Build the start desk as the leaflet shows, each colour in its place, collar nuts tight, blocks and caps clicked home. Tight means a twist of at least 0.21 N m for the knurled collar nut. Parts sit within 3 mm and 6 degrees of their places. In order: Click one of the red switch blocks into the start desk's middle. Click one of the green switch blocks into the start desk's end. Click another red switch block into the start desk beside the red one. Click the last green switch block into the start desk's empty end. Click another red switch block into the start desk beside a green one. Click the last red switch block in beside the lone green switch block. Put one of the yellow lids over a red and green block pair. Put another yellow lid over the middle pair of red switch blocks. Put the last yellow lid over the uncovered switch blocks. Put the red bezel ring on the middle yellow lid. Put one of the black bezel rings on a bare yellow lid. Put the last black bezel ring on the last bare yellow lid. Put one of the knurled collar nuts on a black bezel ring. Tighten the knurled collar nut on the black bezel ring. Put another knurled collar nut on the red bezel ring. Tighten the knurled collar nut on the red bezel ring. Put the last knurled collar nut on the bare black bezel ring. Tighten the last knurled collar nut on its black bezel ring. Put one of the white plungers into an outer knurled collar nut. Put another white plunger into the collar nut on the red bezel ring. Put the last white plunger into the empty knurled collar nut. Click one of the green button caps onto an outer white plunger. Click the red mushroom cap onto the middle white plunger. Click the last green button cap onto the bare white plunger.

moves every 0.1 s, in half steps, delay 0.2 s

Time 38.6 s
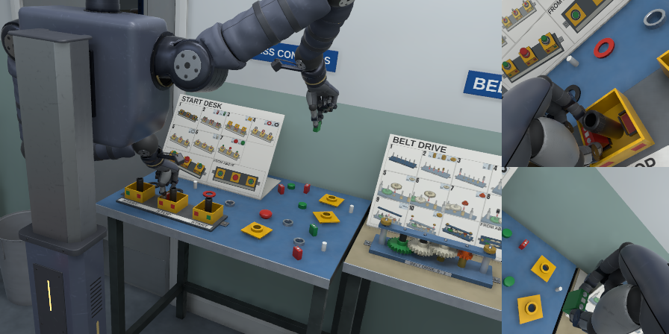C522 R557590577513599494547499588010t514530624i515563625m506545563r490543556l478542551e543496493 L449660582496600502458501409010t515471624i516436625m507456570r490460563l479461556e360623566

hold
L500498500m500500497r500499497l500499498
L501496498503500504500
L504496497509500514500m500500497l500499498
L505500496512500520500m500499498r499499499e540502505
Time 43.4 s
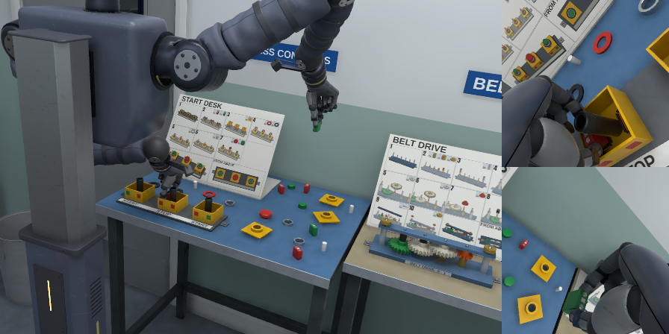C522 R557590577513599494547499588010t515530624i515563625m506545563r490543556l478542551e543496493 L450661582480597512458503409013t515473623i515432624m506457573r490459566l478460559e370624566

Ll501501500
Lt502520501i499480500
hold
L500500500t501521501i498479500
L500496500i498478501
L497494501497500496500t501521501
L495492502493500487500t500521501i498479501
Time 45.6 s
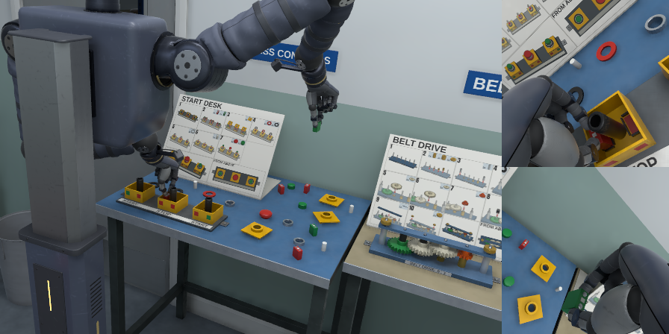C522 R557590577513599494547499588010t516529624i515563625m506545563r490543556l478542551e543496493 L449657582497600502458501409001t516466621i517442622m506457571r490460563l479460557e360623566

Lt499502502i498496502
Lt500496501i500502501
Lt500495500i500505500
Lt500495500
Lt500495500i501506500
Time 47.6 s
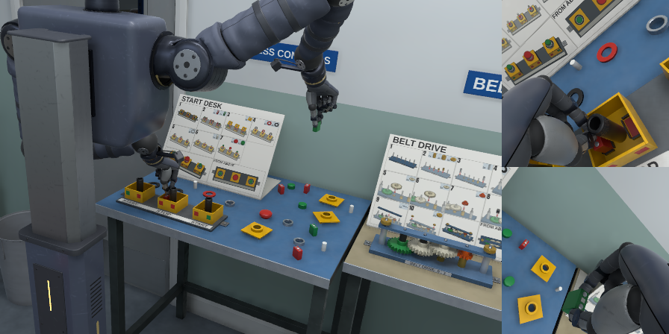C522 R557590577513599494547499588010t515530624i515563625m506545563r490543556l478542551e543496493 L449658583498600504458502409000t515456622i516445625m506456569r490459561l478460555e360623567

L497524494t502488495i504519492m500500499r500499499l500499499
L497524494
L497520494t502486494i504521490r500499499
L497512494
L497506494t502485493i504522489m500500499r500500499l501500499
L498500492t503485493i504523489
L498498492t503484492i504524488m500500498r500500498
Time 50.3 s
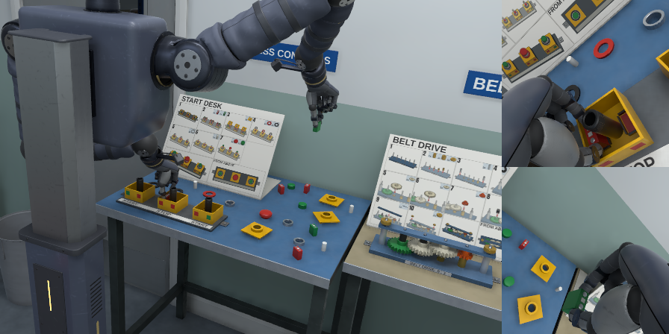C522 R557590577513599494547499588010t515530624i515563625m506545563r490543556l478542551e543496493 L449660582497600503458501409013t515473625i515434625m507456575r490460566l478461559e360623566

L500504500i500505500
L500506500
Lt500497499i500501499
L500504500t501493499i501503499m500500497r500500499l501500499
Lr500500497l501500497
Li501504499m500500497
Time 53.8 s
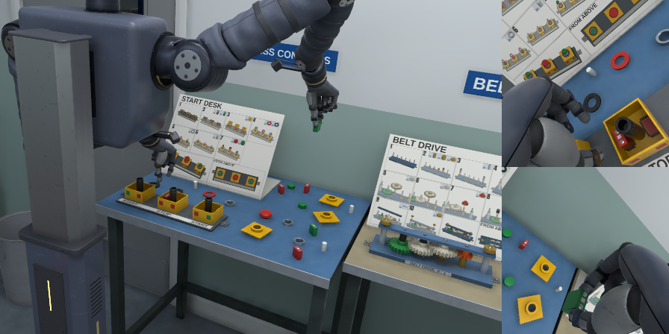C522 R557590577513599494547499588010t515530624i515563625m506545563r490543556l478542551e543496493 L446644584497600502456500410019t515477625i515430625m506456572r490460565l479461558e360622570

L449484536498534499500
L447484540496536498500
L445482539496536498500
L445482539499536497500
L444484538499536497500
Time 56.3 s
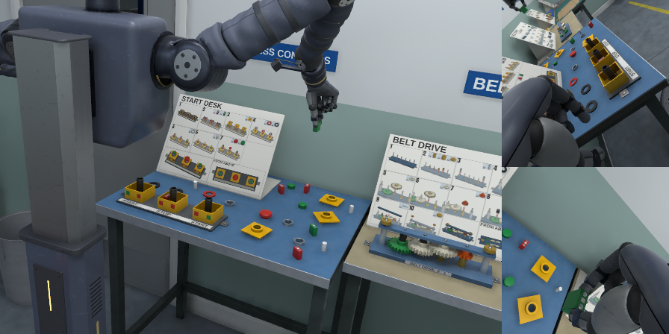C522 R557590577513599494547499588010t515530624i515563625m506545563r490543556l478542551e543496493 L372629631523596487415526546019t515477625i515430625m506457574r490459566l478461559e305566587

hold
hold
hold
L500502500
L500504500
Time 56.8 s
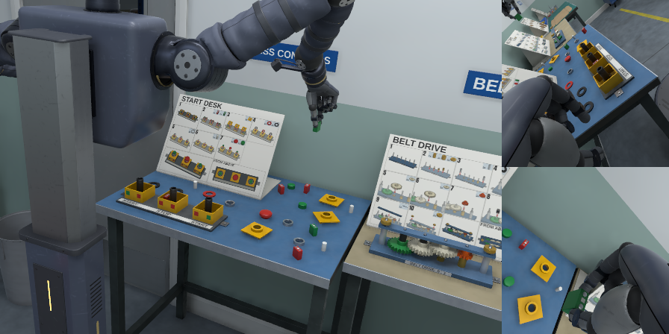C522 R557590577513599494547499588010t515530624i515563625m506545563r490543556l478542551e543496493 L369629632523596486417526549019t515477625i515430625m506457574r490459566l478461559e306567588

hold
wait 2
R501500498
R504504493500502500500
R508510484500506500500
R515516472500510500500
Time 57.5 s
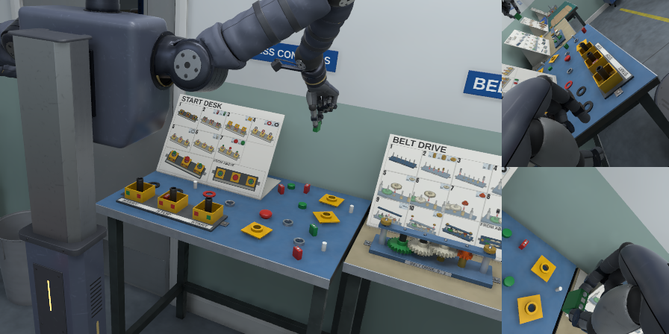C522 R557590577513599494547499588010t515530624i515563625m506545563r490543556l478542551e543496493 L369629632523596486417526549019t515477625i515430625m506457574r490459566l478461559e306567588

R520522463500512500500e513532464
R519530456500514500500
R516538452500514500500e516548457
R510546451500516500500
R503554452500516500500e517558459
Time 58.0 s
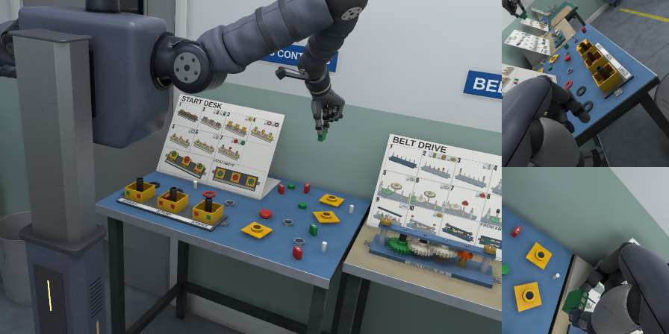C522 R561596569512599493555499583010t515530624i515563625m506545563r490543556l478542551e545502485 L369629632523596486417526549019t515477625i515430625m506457574r490459566l478461559e306568588

R493560453501514498500e518566462
R482570457501514498500e518572471
R466580462498512499500e519582481
R447588472498510499500e523598492
R430586488e522610501
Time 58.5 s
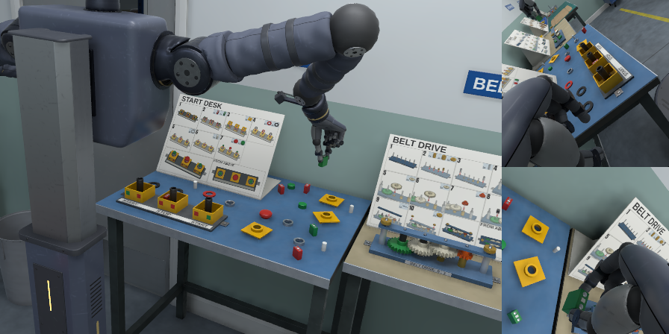C522 R560611556511599492567498575010t515530624i515563625m506545563r490543556l478542551e550519475 L369629632523596486417526549019t515477625i515430625m506457574r490459566l478461559e306567588

R415578502500500500500
R407566517500494500500
R403554525500490500500e509608543
R401542533500486500500
R401528542500482500500e502584573
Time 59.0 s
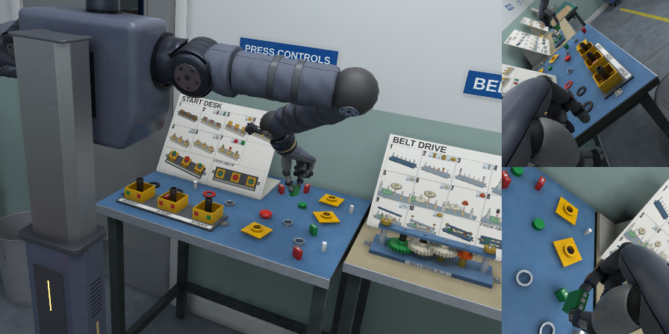C522 R540633553511599492568498573010t515530624i515563625m506545563r490543556l478542551e555549477 L370629632523596486417526549019t515477625i515430625m506457574r490459566l478461559e306568588

R405518538499482502500e499564579
R417504537500480500500e497546578
R425500530500480500500e497532573
R439494526499482502500e496518568
R449490523499486502500e496510559
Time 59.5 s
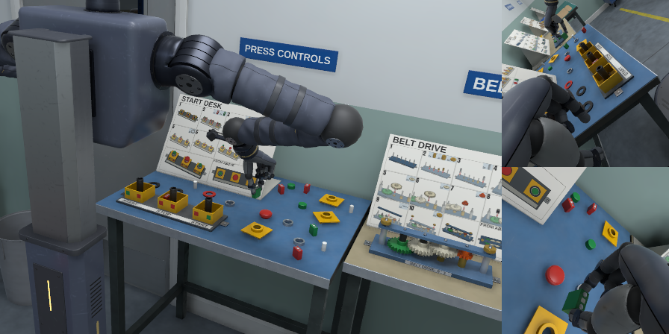C522 R515640564512599494556498583010t515530624i515563625m506545563r490543556l478542551e555569496 L369629632523596486417526549019t515477625i515430625m506457574r490459566l478461559e306567588

R458490519500488500500e496504550
R469492515500490500500
R479492509500492500500e499498527
R486494504
R494498503500498500500
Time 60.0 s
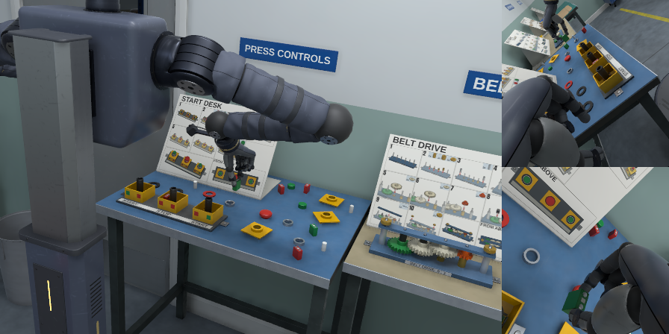C522 R501638570513599495544498590010t515530624i515563625m506545563r490543556l478542551e554573511 L369629632523596486417526549019t515477625i515430625m506457574r490459566l478461559e306567588

R497500501
hold
hold
hold
R484514492
R467530485501500503500
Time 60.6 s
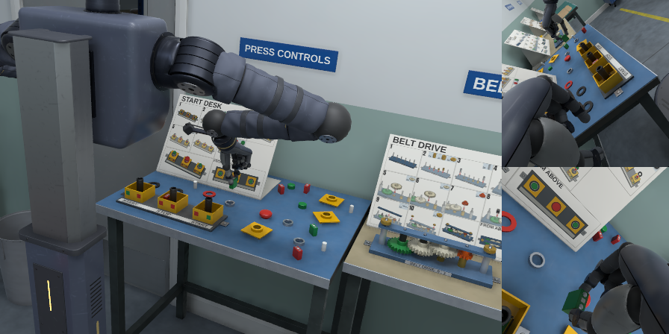C522 R500637570513599496542498591010t515530624i515563625m506545563r490543556l478542551e554573514 L369629632523596486417526549019t515477625i515430625m506457574r490459566l478461559e306568588

R454542480e478542525
R451550476
R462550482
R477546488
R489540494
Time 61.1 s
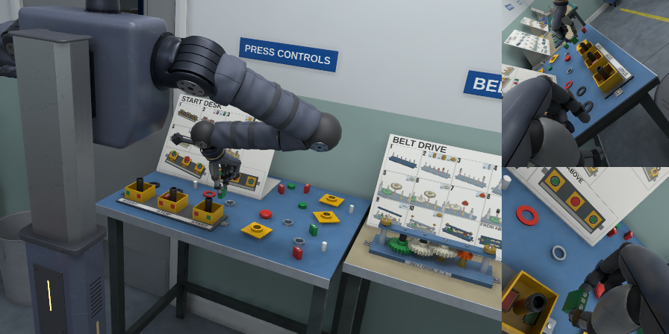C522 R491646566512599496542498591010t515530624i515563625m506545563r490543556l478542551e549581518 L369629632523596486417526549019t515477625i515430625m506457574r490459566l478461559e306567588

R496532498
R500528500
R500524500e496504503
R500520500
R499514502
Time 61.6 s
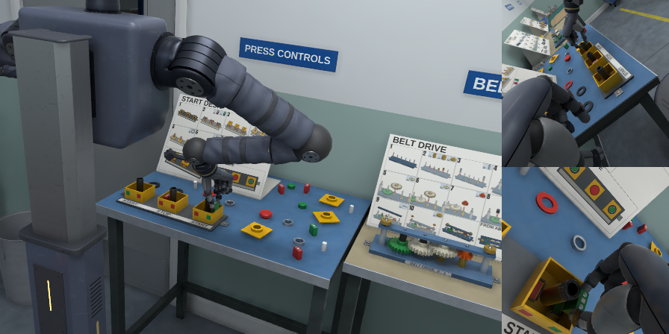C522 R487656565512599496542498591010t515530624i515563625m506545563r490543556l478542551e545588519 L369629632523596486417526549019t515477625i515430625m506457574r490459566l478461559e306568588

R500508500
R500502500
hold
hold
hold
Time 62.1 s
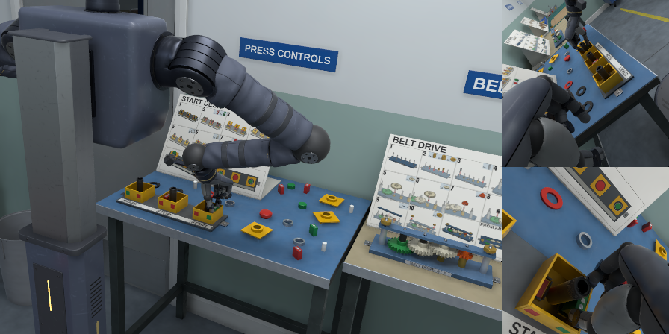C522 R487660565512599496542498591010t515530624i515563625m506545563r490543556l478542551e545589519 L369629632523596486417526549019t515477625i515430625m506457574r490459566l478461559e306567588

R500500500
R500502500
R500504500
R500506500
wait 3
Rt501519494i503481493
Rt499500500i500499500
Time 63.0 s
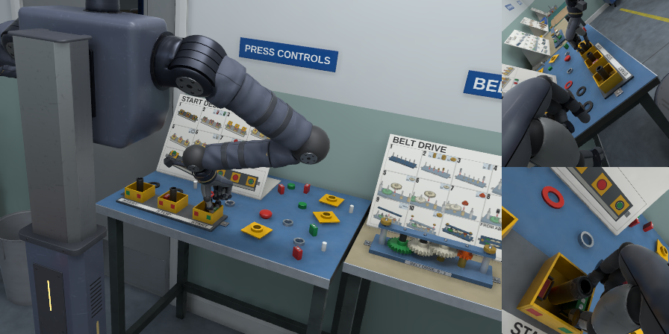C522 R487661565512599496542498591010t515530624i515563625m506545563r490543556l478542551e544589519 L369629632523596486417526549019t515477625i515430625m506457574r490459566l478461559e306567588

Rt500499500i500501500
Rt500498500i500502500
Rt500497500i500503500
hold
Rt500497500i500503500
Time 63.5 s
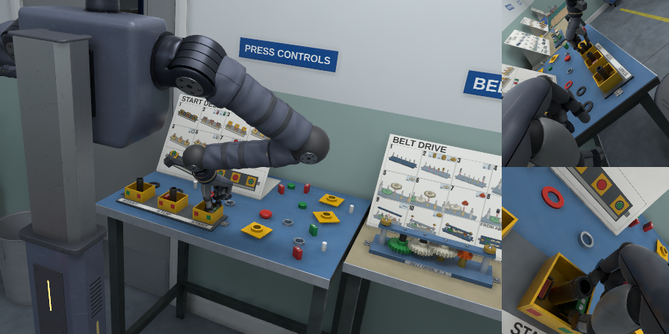C522 R487661565512599496542498591014t515527625i515566626m506545563r490543556l478542551e544589519 L369629632523596486417526549019t515477625i515430625m506457574r490459566l478461559e306567588

R500502500i500504500
hold
R500500500t501496499i500505500
R500498500i500506501
R500496500t500495500
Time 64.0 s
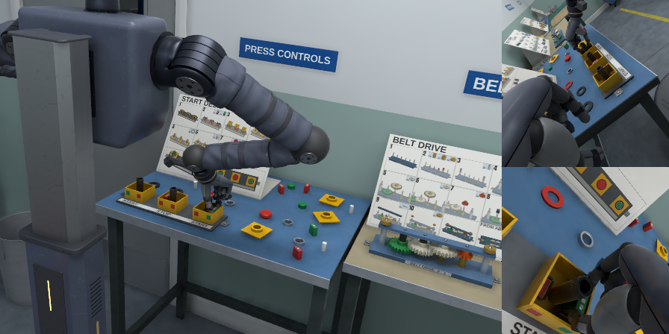C522 R487661565512599496542498591013t515527624i515566625m506545563r490543556l478542551e544589519 L369629632523596486417526549019t515477625i515430625m506457574r490459566l478461559e306567588

Rt500501501i499500500m500499511r500497510l501497508
Rt500509499i500492498m500499509r500498508l501497507
Rt501516497i502485496m500500503r500499503l501499502
Rt501511497i502489497m500500497r500500497
Rt500509498i501491498r500500497
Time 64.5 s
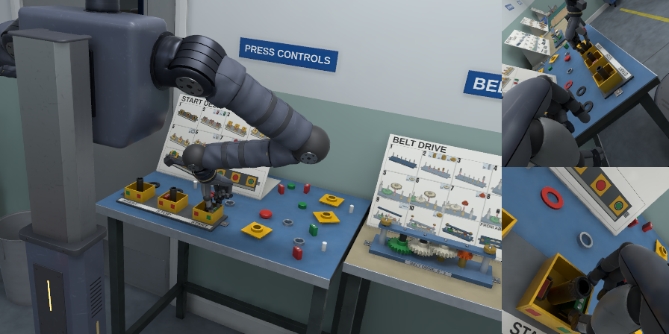C522 R487660565512599496542498591011t515528624i515566625m506544571r490541563l479539557e544589519 L369629632523596486417526549019t515477625i515430625m506457574r490459566l478461559e306567588

R500496500t500505499i500495499m500500497r500500497l500500498
R499492502t500503499i500497499m500500497l500500498
R500490500501500503500t500502500i500498500m500501498r500501498l500501499
R500490496502500505500t500501500i500499500m500500501r500501500
R500490491503498511500i500499500m500500502r500500502l500500502
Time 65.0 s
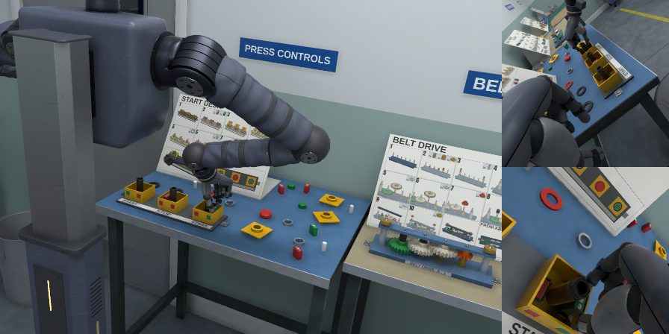C522 R487659565512599496542498591012t515528624i515566625m507544566r490541559l479540553e545589519 L369629632523596486417526549019t515477625i515430625m506457574r490459566l478461559e306567588

R500490491504498514500t501500500i500499500m500500503r500500503
R500492491503500511500m500500503r500500503l500499502
Ri500499500m500500503l500499502
R498498499t500501500m500500503r500499502
Rl501500502
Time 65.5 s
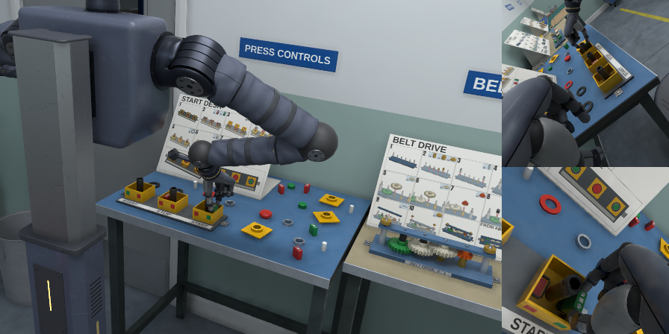C522 R487657563503600499542500591013t516527624i515567625m507544569r490541562l478540556e548585514 L370629632523596486417526549019t515477625i515430625m506457574r490459566l478461559e306567588

Rr500500502
Rt500509498i501491498r500500501
Rt501521494i503479493m500500499r500500499l500500499
Rt503532487i506469486m500500497r500500497l500500498
Rt504534485i507467484l500500498
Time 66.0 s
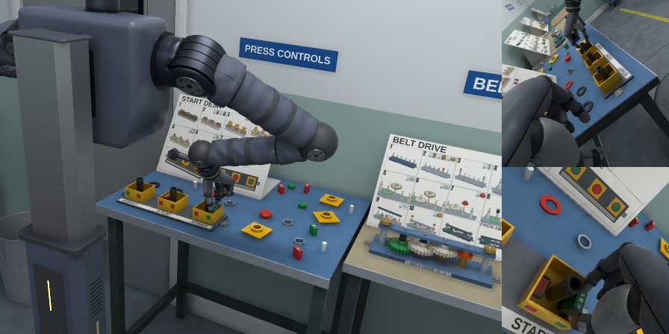C522 R487656563503600499542500591011t515529624i515565625m507544571r490541564l479540558e548585514 L369629632523596486417526549019t515477625i515430625m506457574r490459566l478461559e306567588

R500502500t504534485i507467484m500500497r500500497l500500498
R500506500m500500497r500500497l500501498
R500510500m500500497l500501498
R502510501m500500497r500501497l500501498
R502510501e499498506
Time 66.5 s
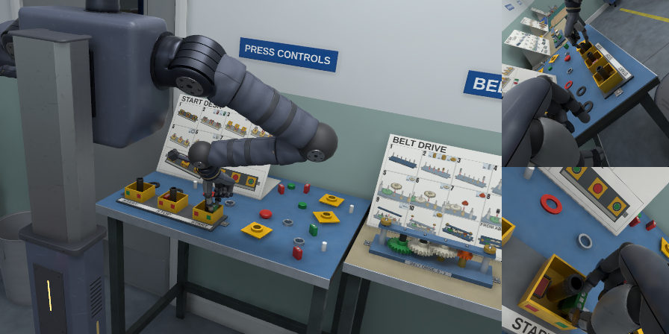C522 R487657563503600499542500591009t516530624i515565625m507544567r490541560l479540554e548585514 L369629632523596486417526549019t515477625i515430625m506457574r490459566l478461559e306567588

R500510500m500501498l500501498
R500508500r499501498
R501510498
R501512498
hold
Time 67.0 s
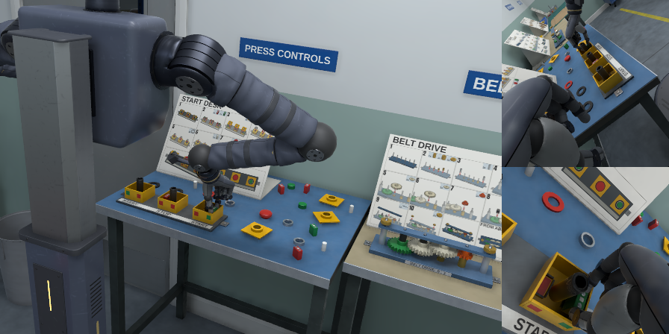C522 R487659564503600499542499591009t516531624i515565625m507545564r490542556l478542552e547585515 L369629632523596486417526549019t515477625i515430625m506457574r490459566l478461559e306567588

hold
R502506496t503531487i506468486m500500499r500501500l500500499
R502500496t503528489i505471488
R502498496t503525490i505473489
R503496499t502523491i503475490
R502496505t502522492i502476491
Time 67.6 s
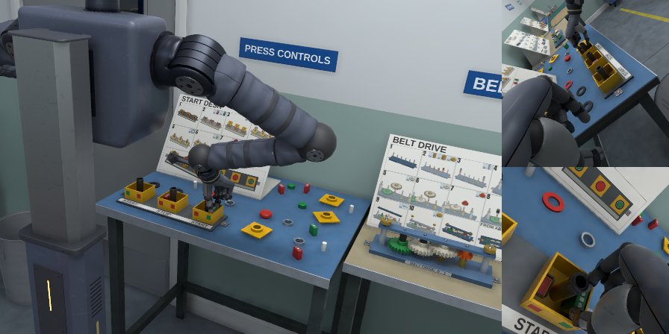C522 R487659563503600499542500591009t515531624i516565625m507545563r490543556l478542551e547585515 L369629632523596486417526549019t515477625i515430625m506457574r490459566l478461559e306567588

R504496509i504477492
Rt502521493i504478492
hold
R500500500
Rt502521493
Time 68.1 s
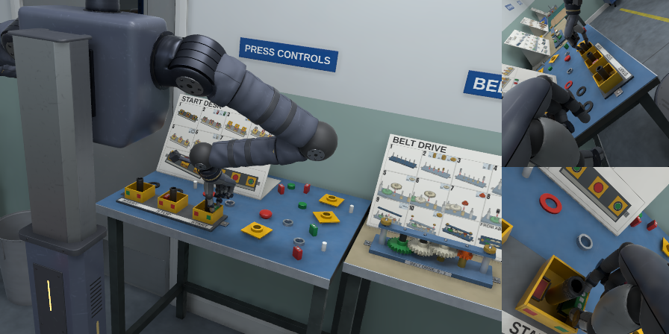C522 R487658564503600499542500591010t515530624i515565625m507545562r490543556l478542551e548585515 L369629632523596486417526549019t515477625i515430625m506457574r490459566l478461559e306567588

R500500500501500498500i503479493
R497502501502500492500
R496504500502500488500
R497504501500500491500
R499504502
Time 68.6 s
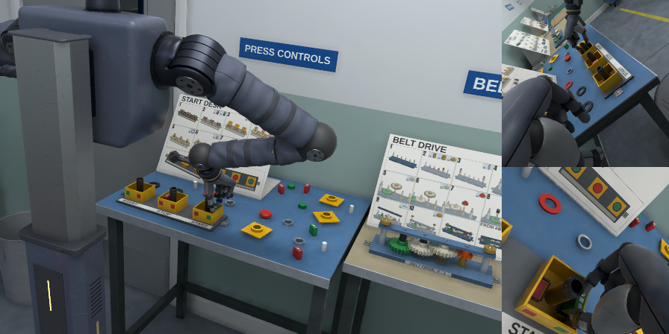C522 R487659565505600500542498591010t515530624i515565625m507545562r490543556l478542551e547586515 L369629632523596486417526549019t515477625i515430625m506457574r490459566l478461559e306567588

R500504500
R501506498
R501508498
R498508499
R498506499
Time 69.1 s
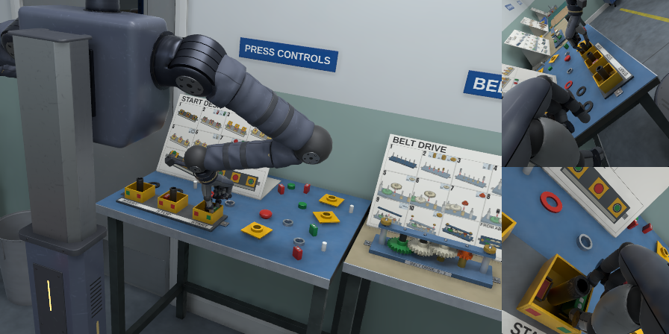C522 R487660565509600500542496591010t515530624i515565625m507545562r490543556l478542551e545588517 L369629632523596486417526549019t515477625i515430625m506457574r490459566l478461559e306567588

Rt503520494
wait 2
R501508498t504529488i506471487
R502510501t504534485i506467484
R502512501t505535485i507466484
R502514501
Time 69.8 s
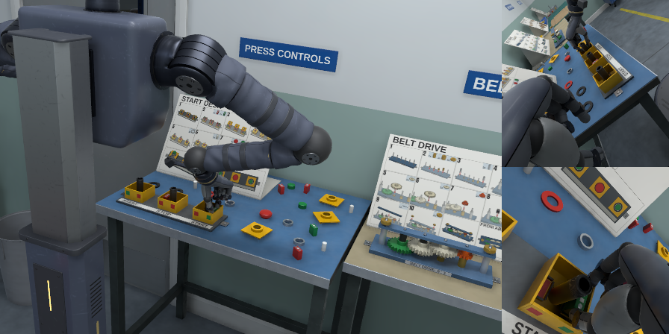C522 R487661565509600500542496591010t515530624i515564625m507545562r490543556l478542551e545588517 L369629632523596486417526549019t515477625i515430625m506457574r490459566l478461559e306567588

R502518501
hold
R502518501
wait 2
R503514499t504528489i505473489
R501510498t503521493i504480493r500501499e499500506
R501506498t502516495i503484495
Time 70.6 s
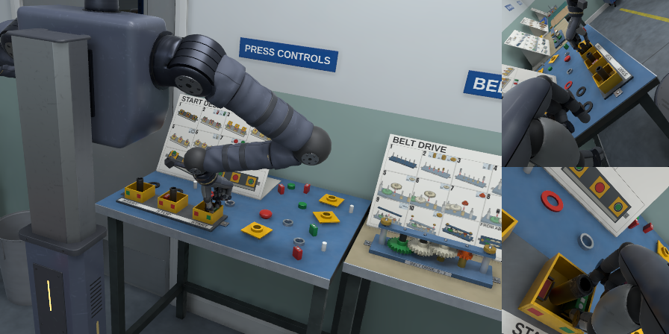C522 R487661565509600500542496591009t515530624i515564625m507545562r490543556l478542551e545588517 L369629632523596487417526549019t515477625i515430625m506457574r490459566l478461559e306567588

R500502500t502513497i502487497
R500502500t501510497i501489497
Rt501509498i501491498
Rt501508498i501492498
Rt501507499i501493499m499500501r500499501l501500501
Rt500506499i500494499m499500502r500499502l501500502
hold
Ri501494499m500500502r500499502l500499502
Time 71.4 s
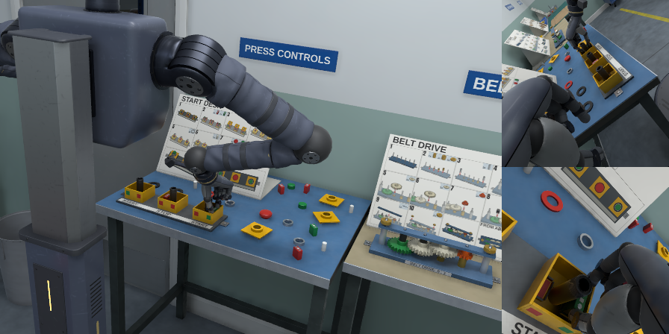C522 R487660565509600500542496591011t515529624i515565625m507545563r490543556l478542551e545588517 L369629632523596486417526549019t515477625i515430625m506457574r490459566l478461559e306567588

R501502498t501505499i501495499m500500502
R501500498m500500503r500499502
R500498500t500505499l501500501
R500496500
Rm500500501
Rl500500501
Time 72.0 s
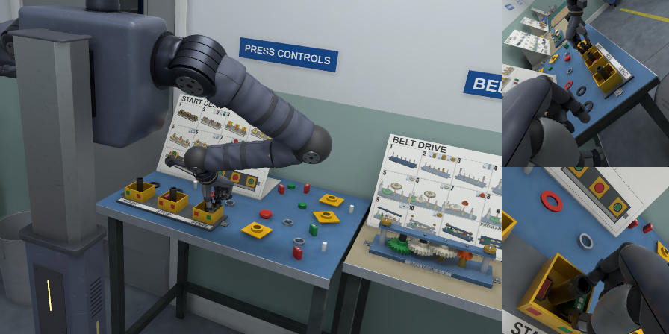C522 R487660565509600500542496591012t515528624i515566626m506544567r490541560l478541554e545588517 L369629632523596486417526549019t515477625i515430625m506457574r490459566l478461559e306567588

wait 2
R500502500
R498506499
R498508499
R500510500
hold
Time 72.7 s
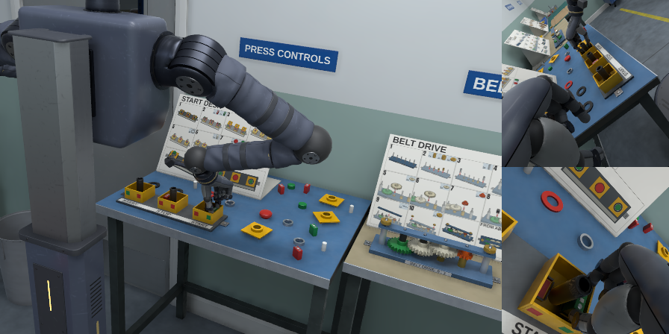C522 R487660565509600500542496591011t514528624i515566626m506544567r490541560l478541555e545588517 L369629632523596486417526549019t515477625i515430625m506457574r490459566l478461559e306567588

hold
R500504500
R501500498
R501496498
R502496501
R500496500
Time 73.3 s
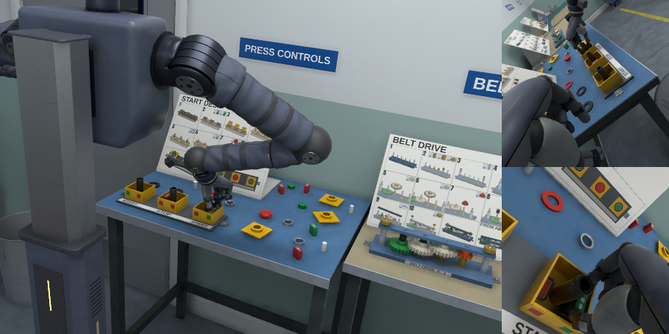C522 R487660565509600500542496591011t514529624i515566626m506544567r490541560l478541555e545588517 L369629632523596486417526549019t515477625i515430625m506457574r490459566l478461559e306567588

R500496500
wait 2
R500494500t500502499i500497499
R501490498t500501500i500501500
R503484499t500499500i500502500
R503478499t500497500i500503500
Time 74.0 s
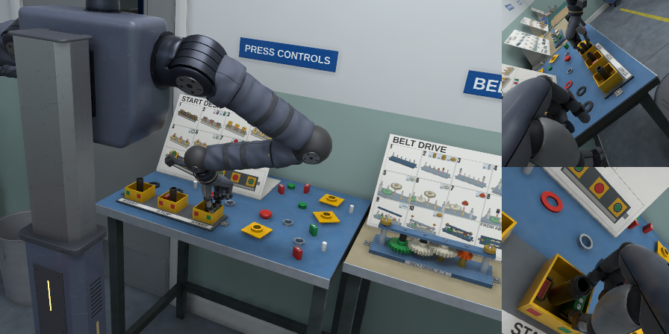C522 R487660565509600500542496591012t515528624i515566626m506544567r490541560l478541555e545588517 L369629632523596486417526549019t515477625i515430625m506457574r490459566l478461559e306567588

R506468497t500494500i500505500m500500501r500500501l500500501
R512460495t500490500i500510500m500500502r500499503l500500502e516476495
R518456491500496500500i500508500m500500502r500499504
R527456487500492500500m500499505r500499503l500500502
R542466477499486502500r500500502
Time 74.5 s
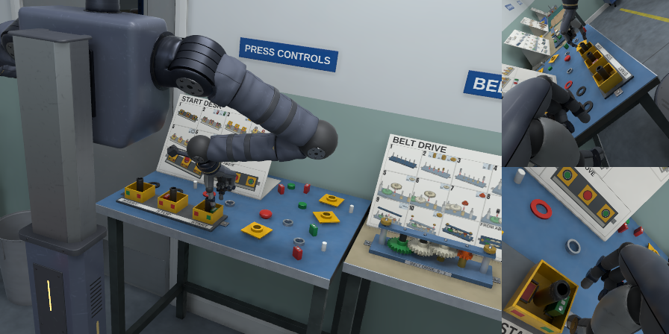C522 R489651564509600500541496591024t514520625i515575626m506544569r490541562l478540556e548584516 L369629632523596486417526549019t515477625i515430625m506457574r490459566l478461559e306567588

R553480465498478504500m500500504r500500502l501499503
R564492457499470506500
R571498452499468506500
R574500451499466506500
R575500452499466506500
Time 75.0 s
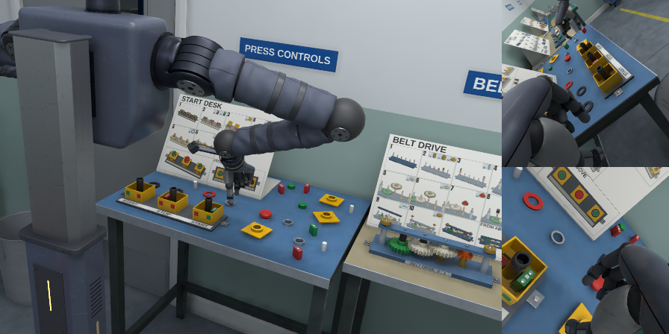C522 R503645556506600501523498597029t514517624i515577626m506544574r490540566l479540559e556565496 L370629632523596486417526549019t515477625i515430625m506457574r490459566l478461559e306568588

R575502452499466506500
R573504453499468506500
R571510452500468504500
R570516449500466504500
R568522448499466502500
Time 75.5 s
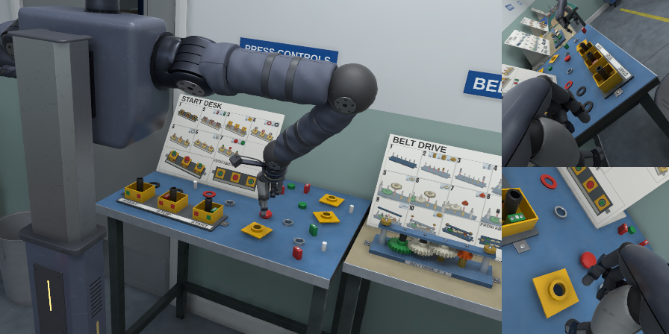C522 R523645542501600501491500600029t514517624i515577626m506544574r490540566l479539560e552542469 L369629632523596486417526549019t515477625i515430625m506457574r490459566l478461559e306568588

R566526449499468502500i500499500
R561530449499470502500
R559532450500470500500
R548528457500476500500
R533520468499484502500
